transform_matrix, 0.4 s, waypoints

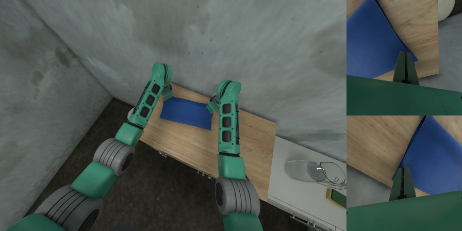R 596 -126 190, 3 0 -100, -74 67 -2, 3. L 595 175 191, 1 0 -100, 67 74 1, 2. Base. Head 17 68. Camera 254 16 842, 36 11 -93, 29 -96 0
right matrix: -0.670 -0.742 0.031 0.596 -0.742 0.670 0.000 -0.126 -0.021 -0.023 -1.000 0.190; gripper: 0.003
left matrix: -0.741 0.671 0.014 0.595 0.671 0.741 0.000 0.175 -0.011 0.009 -1.000 0.191; gripper: 0.002
base: 0.000 0.000 0.000
head: 0.295 1.188

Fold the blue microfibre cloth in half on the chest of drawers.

right matrix: -0.655 -0.727 0.207 0.645 -0.741 0.671 0.015 -0.115 -0.150 -0.144 -0.978 0.166; gripper: 0.005
left matrix: -0.739 0.665 0.104 0.642 0.670 0.743 0.008 0.186 -0.072 0.076 -0.995 0.166; gripper: 0.000
